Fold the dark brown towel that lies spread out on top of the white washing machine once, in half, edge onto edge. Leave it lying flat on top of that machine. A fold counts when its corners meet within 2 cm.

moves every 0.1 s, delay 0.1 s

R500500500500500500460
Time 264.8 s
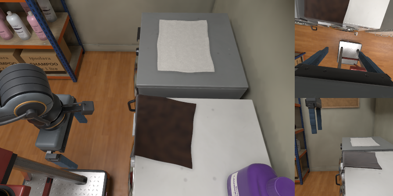C559 R447642297500600500495500400128e353560250

R504502509500496500460
R510505522500490500460
R518509538500484500500
R523512549500478500460
R526516556500475500462
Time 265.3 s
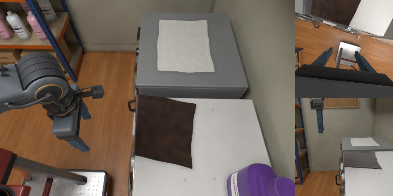C559 R451644305499600499508499400094e361559253

R526518557501475500500
R526521556501475499500
R526523555501474499500
R525526554501474499500
R525529552501475499500
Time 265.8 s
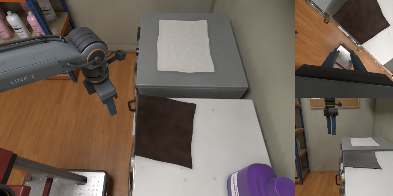C559 R465654334500600498551499414056e383562271

R523533550501475499500
R523536549501474499500
R522540546501474500500
R521544543501474500500
R518550537501475499500
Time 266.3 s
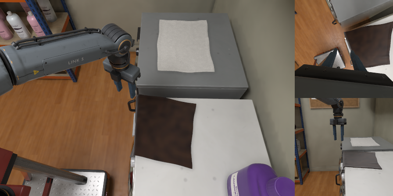C559 R478674362500600498587499450056e402573291

R515554531501475499500
R510549521501481499500
R506537510501490499500
R502521503
R501510500
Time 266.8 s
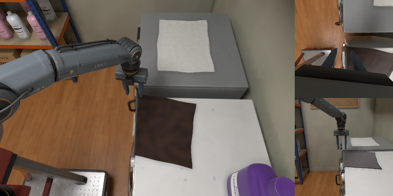C559 R483697374501600499598499480056e413585305

hold
hold
hold
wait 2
R500502499
R500504497
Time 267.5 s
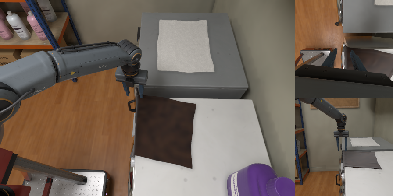C559 R484698374501600500598499480056e414586305

R501505496
R501505497
R500506498
R499506499
R500505500
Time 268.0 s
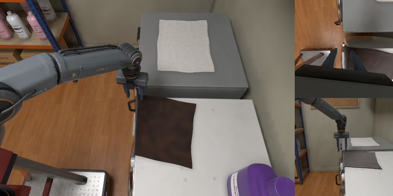C559 R484701372501600500598499480056e414586305

R500506500
R500506500
R500506500
R500500500
hold
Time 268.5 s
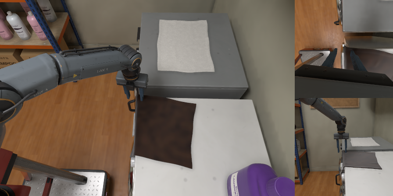C559 R484703372502600500598498480056e415586305

hold
hold
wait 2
R504501496
R508501491
R513501486
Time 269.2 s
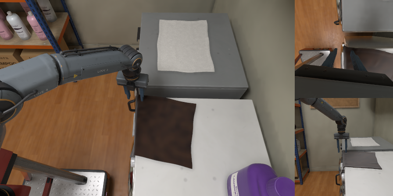C559 R484703372501600500598499480056e415586305

R515501484
R515501484
R513501486500500500486
R508497492
R503494498
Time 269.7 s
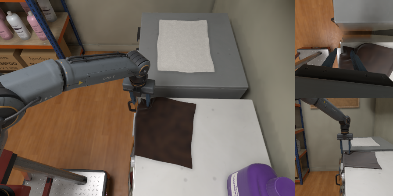C559 R491703364501600500598499480056e418586302

R499493507
R497495512
R497498510
hold
hold
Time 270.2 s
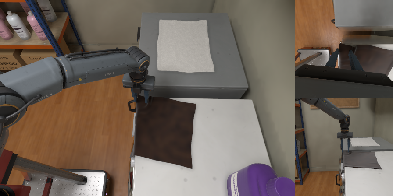C559 R491700367501600500598499480042e417587303

hold
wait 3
R493499510500500498500
R486498519500500496500
R488498516
hold
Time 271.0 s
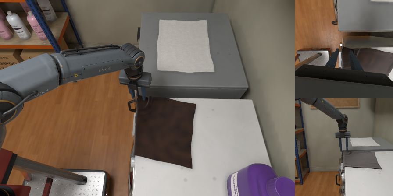C559 R488700371504600500598496480042e415586304

R500500500
hold
R500500500
R500505500499500500500
R500510500
R500510500
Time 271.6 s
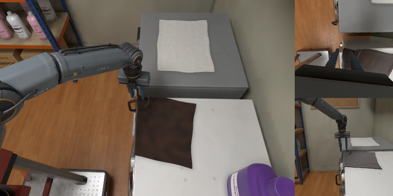C559 R487700373505600499598495480042e415586305

R501506499
R507504499
R512503499500500500490
R512503499
R507502499500500500480
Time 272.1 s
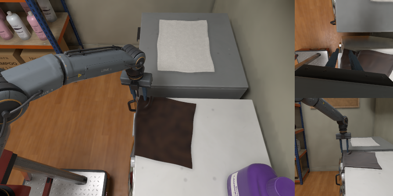C559 R490703372505600499598495480042e417588306

R505502499
R503503499500500500490
R504503498
R504503498500500501494
R505503498500500501494
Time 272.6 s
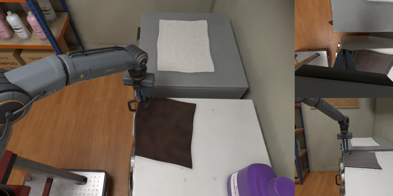C559 R492703372506600499598494480012e418589306

R504504499
R503503499
hold
R501503499500500500490
hold
hold
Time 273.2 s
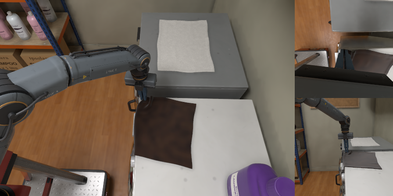C559 R494703372505600499598495480005e419590306

hold
hold
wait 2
R503491498500500500500
R508480495501500499500
R516468492
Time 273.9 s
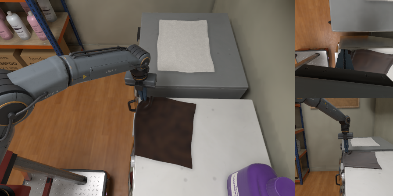C559 R495702371505600499598495480004e419590306

R524463490502500499500
R533465489502500498500
R540472488502500498500
R546482489501500498500
R549491490501500498500
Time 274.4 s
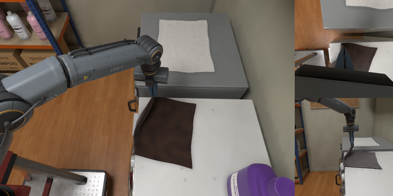C559 R508685366508600502598493479004e422589301

R550500492502500498500
R550508494502500497500
R549515496502500497500
R547521498502500497500
R544527500502500497500
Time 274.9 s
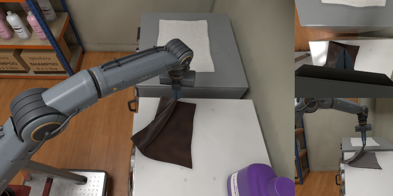C559 R532685362511599504597490479004e437605302

R541529501502500497500
R531526502
R521519501
R510510502501500499500
R504503501
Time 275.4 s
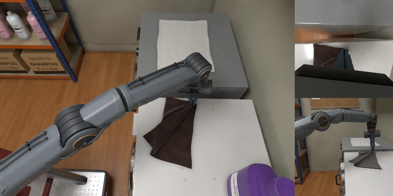C559 R552699362514599507597488479004e450629305

hold
hold
R503500500
R505500500500500500528
hold
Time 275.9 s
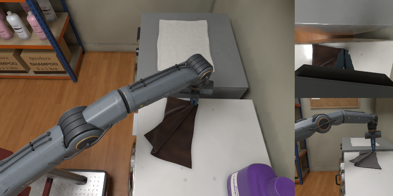C559 R553699362514599508597488479004e451631305

hold
hold
hold
hold
R500498499500500500510
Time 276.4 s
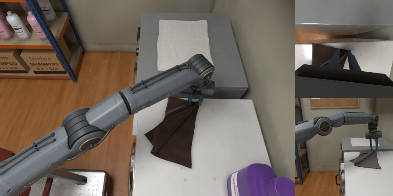C559 R554700362514599508597488479032e452634305

R498490498500501500500
R493481495500503500500
R483475489499507501500
R474474482499512502500
R466479476498514502500
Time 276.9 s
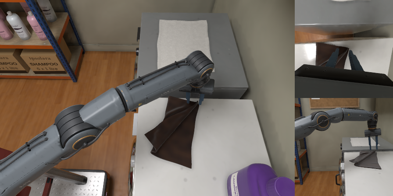C559 R551693360514599506596488474042e449624303

R460484472498516502500
R457490471498516503500
R457494470499516503500
R457499470499516503500
R456501470499517504500
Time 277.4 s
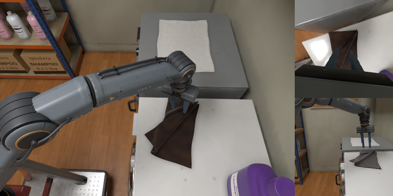C559 R531686346512599501585490449042e432594294

R457506470498516504500
R457510471498516504500
R459515472499516504500
R461520473500516503500
R468523478500513503500
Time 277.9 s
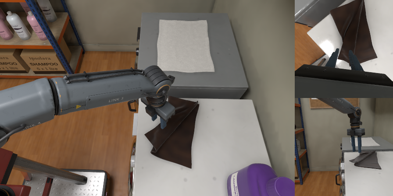C559 R508689331506600497567493426042e418579286

R478522485499509502500
R489516492499505502500
R495507497
hold
hold
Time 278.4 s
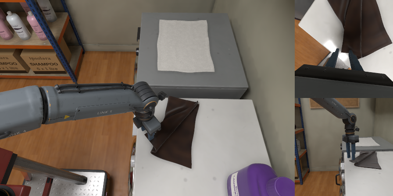C559 R498698324503600495555495417042e415576283

hold
R500505503
R500513506
R500514506
R500509503501500500490
R501503500
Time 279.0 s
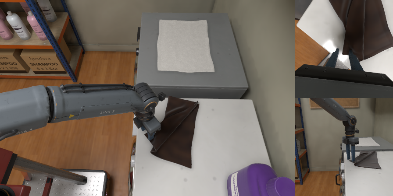C559 R498702326503600495556495417042e417578285

R502502498500500500479
R502502497
R502502496500500500469
R502502496
R502502496500500500494
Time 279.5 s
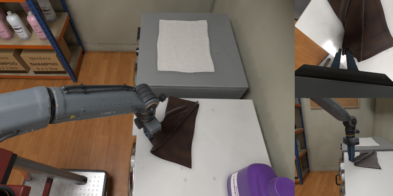C559 R499703325503600495556494417011e417578284

R503503495500500500495
R502503495
R502502496
hold
R500503499500500501490
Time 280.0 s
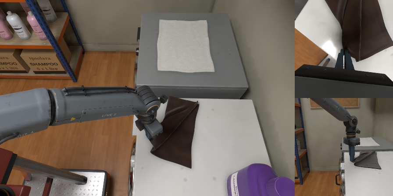C559 R500703324503600496555494417005e417578284

hold
hold
hold
hold
hold
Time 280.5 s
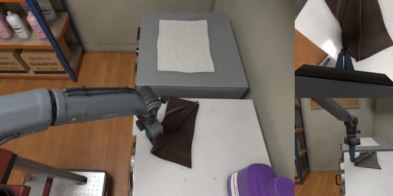C559 R500703324503600496555495417004e418578284

hold
R504491498500496500500
R509480495500491499500
R516468490499486499500
R522463486498483499500
R529465481498482499500
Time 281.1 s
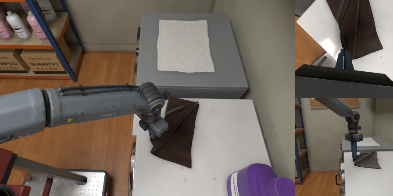C559 R505693321505600495567494426004e416577282

R534472477499482499500
R538484472499482499500
R539496470499481498500
R537509469499481497500
R534519469499482497500
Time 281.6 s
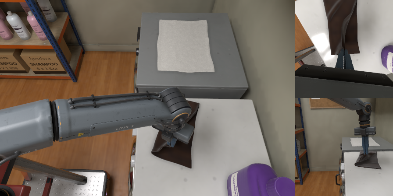C559 R523684307508600496587492452004e422579277

R530528469499482498500
R526531472499483498500
R519528478499487498500
R512520486499492498500
R506510493
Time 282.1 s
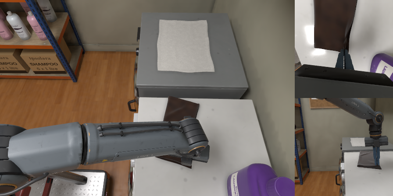C559 R536697294511599498597489477004e433586272

R502504498
hold
R499500500500499500500
hold
hold
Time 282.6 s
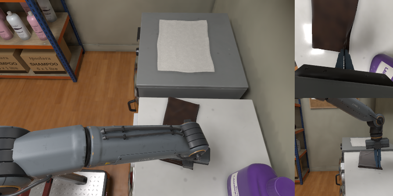C559 R537700292512599498597488480004e434587272

hold
R504500500
R508500500500500500529
hold
hold
hold
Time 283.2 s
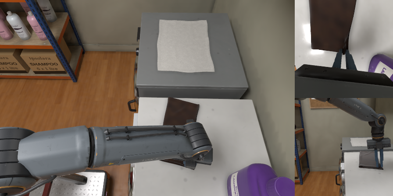C559 R539700292512599498597488480015e435588272

hold
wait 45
R500498500500500500507
R500489501
R498478504
R493468512
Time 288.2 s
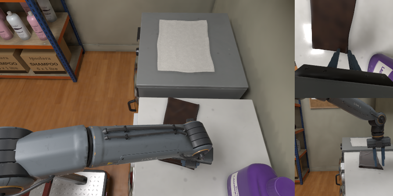C559 R539697292512599498597488480033e435588272

R488463521500500500532
R484464528
R481468532
R479473535
R478476537
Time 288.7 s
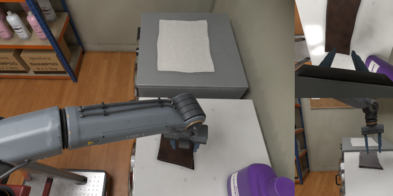C559 R533681304512599498597487480065e427582275

R478478538
R478481537
R481485532
R484489525
R491494515
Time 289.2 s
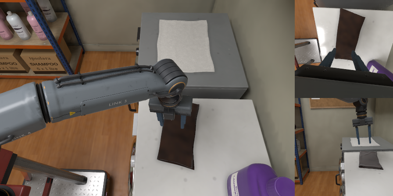C559 R521669324512599497597487480065e419578281

hold
hold
hold
hold
hold
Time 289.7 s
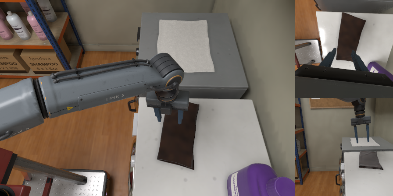C559 R520668326512599497597488480065e418578282

hold
hold
hold
hold
hold
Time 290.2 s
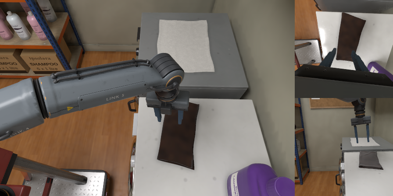C559 R520668326512599498597488480065e418578282

done
